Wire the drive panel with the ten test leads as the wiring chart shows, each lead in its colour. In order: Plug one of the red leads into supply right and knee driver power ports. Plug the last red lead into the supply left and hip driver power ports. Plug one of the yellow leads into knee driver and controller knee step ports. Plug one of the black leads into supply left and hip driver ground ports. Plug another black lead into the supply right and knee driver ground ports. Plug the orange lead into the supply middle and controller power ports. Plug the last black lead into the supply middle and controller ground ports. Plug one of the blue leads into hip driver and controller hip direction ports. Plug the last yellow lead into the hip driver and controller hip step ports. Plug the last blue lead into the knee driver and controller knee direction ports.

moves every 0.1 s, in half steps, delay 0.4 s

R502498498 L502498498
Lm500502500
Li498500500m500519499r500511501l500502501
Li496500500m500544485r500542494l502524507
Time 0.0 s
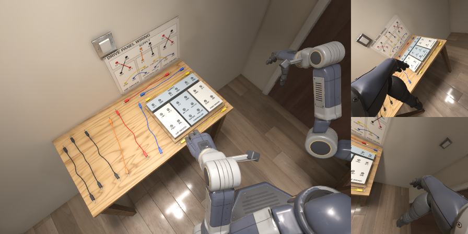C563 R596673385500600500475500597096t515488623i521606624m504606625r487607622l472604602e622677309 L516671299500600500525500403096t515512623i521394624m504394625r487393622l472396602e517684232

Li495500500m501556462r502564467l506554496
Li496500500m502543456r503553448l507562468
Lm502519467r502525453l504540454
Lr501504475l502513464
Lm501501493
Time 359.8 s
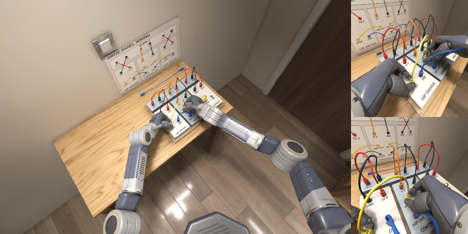C563 R502728374445583508512498599000t516541623i516560626m507545563r490543556l478542551e592682298 L484727352556582510520498402000t518462623i516442626m507455563r490457556l478459551e449686244

Rt500492501i499502500m499500505r500500502
Rm499500505r500500501l500500501
R502500498m500501506 Lt499501500m500502503r500502503l500500502
R504498499i500499500m500501506 L500496498t498501501m500501504r500501503l500501503
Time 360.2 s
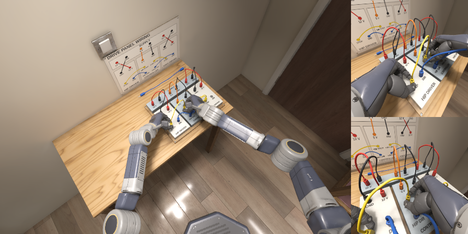C563 R502727375445583508512498599002t515535624i516562625m507544569r490540563l478540557e592682298 L484727352556582509520498402003t518466624i516440626m507455563r490457556l478459551e449686243

R509494497t500498500i500501500 L496490497t497503501i499498500m500501508r500502507l501502506
R517478495 L485474495m500499505r500500504e488484500
R525460494 L475458491m500500503r500501503l500500503
R527440495m500501500 L477436492m499500502r500500502l500500502
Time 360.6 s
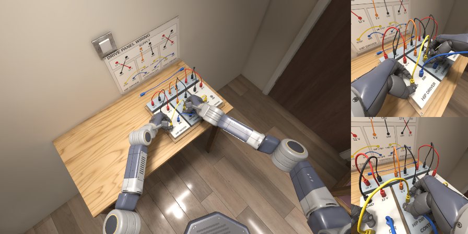C563 R502727374445583508512498599011t515528625i515564626m506543574r490540565l479539559e593682298 L484727352556582510520498402007t518468623i516437626m507455563r490457557l478459551e449686243

R523426494t500501500e525472510 L485420493r500500502l500500502
R513414494t500502500m500500497e514460515 L492404497m500500502r500500502l501501502
R507406495t500503500e505456515 L499400494m500500502r500500502
R506410487e506462513 L514412480m500500502
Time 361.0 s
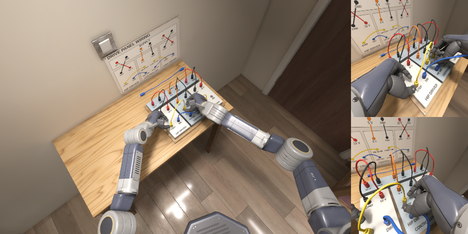C563 R506721374445583508512498599013t515526625i515564626m506544578r490540566l479539559e596681298 L480721351556582510520498402010t515470624i515435626m507456570r490459563l478460557e447683243

R516422477m500499498e519472507 L529432463m500500502r500501501
R537448454e543492498 L547456441
R553472432e563510487 L558476427
R561488421e571520478 L552488434
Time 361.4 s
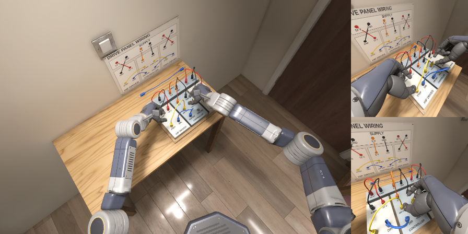C563 R509702373445583508512498599011t515528625i515564626m506544576r490540566l479539559e601674301 L479700350556582510520498402010t515471624i515435626m506456572r490459565l479461559e442674243

R561492421e568522473 L537494454
R550496438e551518477 L518498477
R532498457e533512484
R514500476 L500502498
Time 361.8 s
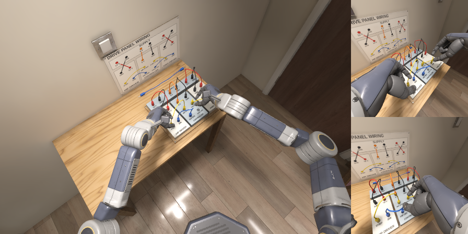C563 R516692364445583508512498599010t515529625i515564626m506544575r490540566l479539559e611672301 L488692339556582510520498402010t515471624i515435626m506457574r490460566l479461559e437672237

hold
hold
R502498498 L500498498
hold
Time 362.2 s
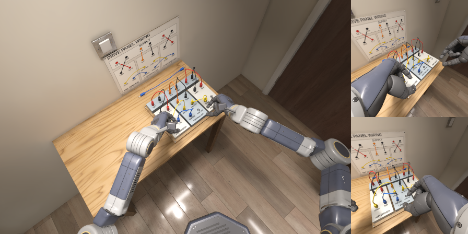C563 R527691351445583508512498599010t515529625i515564626m506544574r490540566l479539559e623675296 L493691333556582510520498402010t515471624i515435626m506456574r490460566l479461559e435673235

hold
hold
L501496496
hold
hold
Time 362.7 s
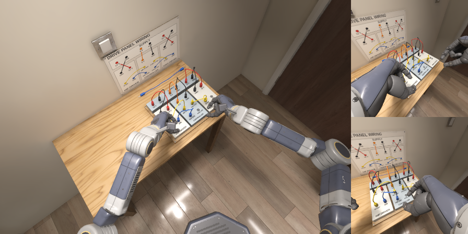C563 R527691350445583508512498599010t515529625i515564626m506544574r490540566l479539559e623676295 L492692333556582510520498402010t515471624i515435626m506456574r490460566l479461559e435673235

hold
R500500498 B502499501
B507495505
B515489510
B523484514
B531479519
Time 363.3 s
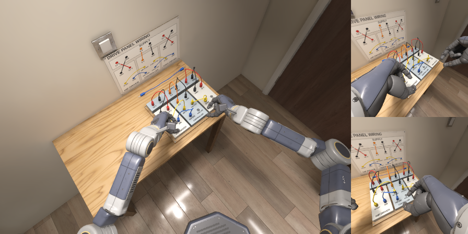C563 R527691350445583508512498599010t515529625i515564626m506544574r490540566l479539559e623676295 L492691333556582510520498402010t515471624i515435626m506456574r490460566l479461559e435673235

B538474523
L502500500 B544470527
B548468530
B551466532
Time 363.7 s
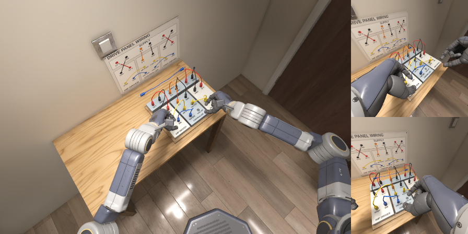C563 R525690356445583507509498600010t515529625i515564626m506544574r490540566l479539559e622676304 L490691338556582511523498403010t515471624i515435626m506456574r490460566l479461559e436673239

B554464534
B555464535
B555464534
B554464533
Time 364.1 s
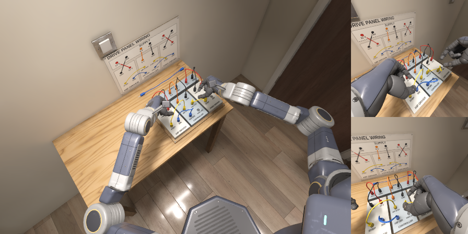C563 R518691375444583502501498600010t515529625i515564626m506544574r490540566l479539559e619676331 L485691355555582516530498405010t515471624i515435626m506456574r490460566l479461559e439673251

B551466532
B547469530
B542472526
B537475523
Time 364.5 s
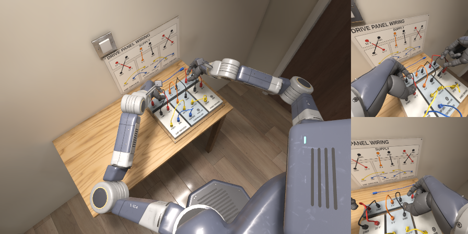C563 R506691399444583496490499600010t515529625i515564626m506544574r490540566l479539559e611676366 L476691375553582521540498408010t515471624i515435626m506456574r490460566l479461559e441673267

B530479519
B522484514
B514490509
B507496504
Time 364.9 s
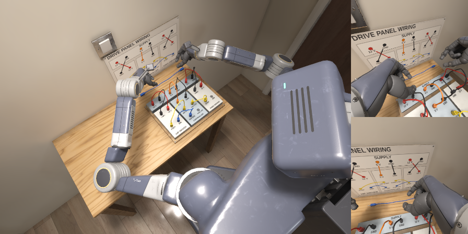C563 R494691419445583491481499598010t515529625i515564626m506544574r490540566l479539559e602676395 L466691392550582526548498412010t515471624i515435626m506456574r490460566l479461559e441673281

hold
hold
hold
hold
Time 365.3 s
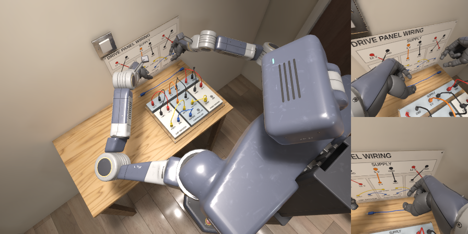C563 R487691428446583488477499597010t515529625i515564626m506544574r490540566l479539559e596676409 L460691401549582528552498415010t515471624i515435626m506456574r490460566l479461559e440673287

hold
hold
hold
R502502500503498496500
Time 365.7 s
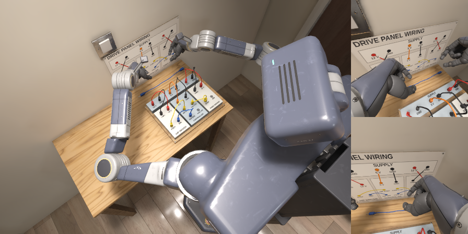C563 R487690427446583488477498597010t515529625i515564626m506544574r490540566l479539559e596676410 L460691400549582528552498415010t515471624i515435626m506456574r490460566l479461559e440673288

R503510505504498491500
R505520509507496483500
R506528511510494477500
R508532514511492472500
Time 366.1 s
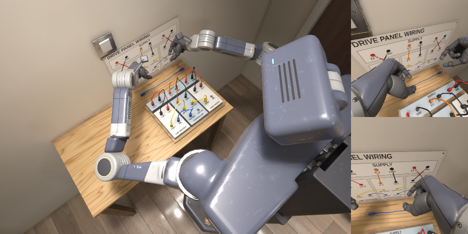C563 R487691428446583488477498597010t515529625i515564626m506544574r490540566l479539559e596676410 L460691400549582528552498415010t515471624i515435626m506456574r490460566l479461559e440673288

R509536516514492468500
R509538516514492468500e472472507
R507538516514492468500
R509538516514492468500
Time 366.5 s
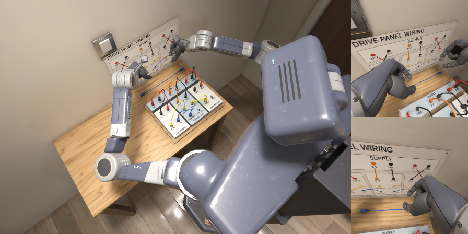C563 R488695430456589491473496596010t515529625i515564626m506544574r490540566l479539559e594673410 L460691400549582528552498415010t515471624i515435626m506456574r490460566l479461559e440673288

R509538516514492468500
R509538516514492468500
R507540516514492468500
R507540516514492468500e460486497
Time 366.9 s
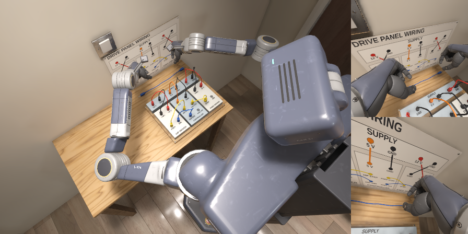C563 R490703434477597498467494594010t515529625i515564626m506544574r490540566l479539559e589668412 L460691400549582528552498415010t515471624i515435626m506456574r490460566l479461559e440673288

R509540516514492468500
R509540516514492468500
R507542516514492468500
R509542516514492468500
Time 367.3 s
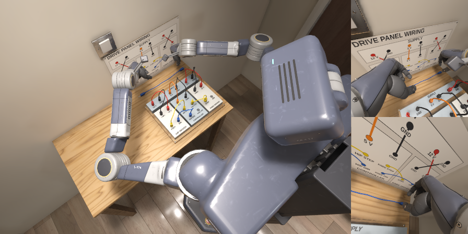C563 R493713439504600508459494591010t515529625i515564626m506544574r490540566l479539559e582666412 L460691400549582528552498415010t515471624i515435626m506456574r490460566l479461559e440673288

R509540516514492468500
R510536514513492470500
R508532512513492474500
R506526509509494481500
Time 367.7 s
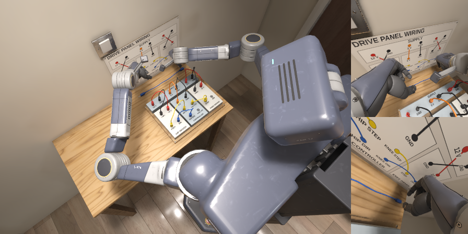C563 R495723443528594519452496588010t515529625i515564626m506544574r490540566l479539559e573665410 L460691400549582528552498415010t515471624i515435626m506456574r490460566l479461559e440673288

R505516505506496489500
hold
R502500498
hold
